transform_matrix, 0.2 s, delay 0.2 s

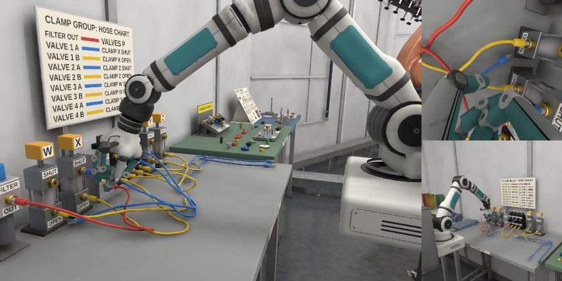R 709 224 115, 36 18 -92, 76 -62 17, 26, tips 0 -19 147, -20 6 93, 16 22 147, -11 14 146, 12 4 124. Base. Camera 159 806 393, 40 -89 -22, -91 -41 1
matrix: 0.542 0.761 0.357 0.709 0.760 -0.625 0.179 0.224 0.359 0.174 -0.917 0.115; gripper: 0.026; thumb: 0.000 -0.019 0.147; index: -0.020 0.006 0.093; middle: 0.016 0.022 0.147; ring: -0.011 0.014 0.146; little: 0.012 0.004 0.124
base: 0.000 0.000 0.000

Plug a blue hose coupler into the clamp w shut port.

matrix: 0.562 0.738 0.373 0.716 0.794 -0.608 0.006 0.236 0.231 0.292 -0.928 0.103; thumb: 0.000 -0.018 0.146; ring: -0.011 0.015 0.146
